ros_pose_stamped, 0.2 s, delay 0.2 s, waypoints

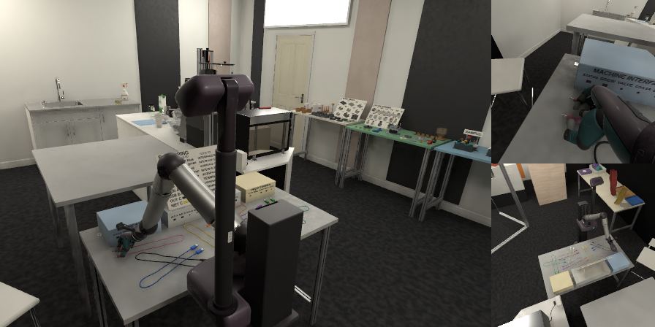R 601 266 19, 5 47 -88, 99 -11 0, 10, tips 17 29 108, 18 65 108, 6 44 74, -10 40 66, -21 39 59. Base. Camera -643 564 901, 73 -59 -34, -61 -79 4
pose: {position: {x: 0.6006, y: 0.2663, z: 0.0191}, orientation: {x: -0.722, y: -0.648, z: -0.179, w: 0.162}}
gripper: {position: 0.0102}
thumb: {thumb_x: 0.0175, thumb_y: 0.0291, thumb_z: 0.1077}
index: {index_x: 0.0177, index_y: 0.0650, index_z: 0.1079}
middle: {middle_x: 0.0064, middle_y: 0.0435, middle_z: 0.0744}
ring: {ring_x: -0.0101, ring_y: 0.0400, ring_z: 0.0661}
little: {little_x: -0.0214, little_y: 0.0389, little_z: 0.0595}
base: {forward: 0.0000, left: 0.0000, turn_left: 0.000}

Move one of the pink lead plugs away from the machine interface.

pose: {position: {x: 0.5989, y: 0.2664, z: -0.0037}, orientation: {x: -0.718, y: -0.652, z: -0.178, w: 0.164}}
gripper: {position: 0.0120}
thumb: {thumb_x: 0.0174, thumb_y: 0.0276, thumb_z: 0.1081}
index: {index_x: 0.0175, index_y: 0.0656, index_z: 0.1079}
middle: {middle_x: 0.0063, middle_y: 0.0438, middle_z: 0.0746}
ring: {ring_x: -0.0107, ring_y: 0.0401, ring_z: 0.0662}
little: {little_x: -0.0208, little_y: 0.0389, little_z: 0.0591}
base: {forward: -0.0004, left: 0.0001, turn_left: 0.000}
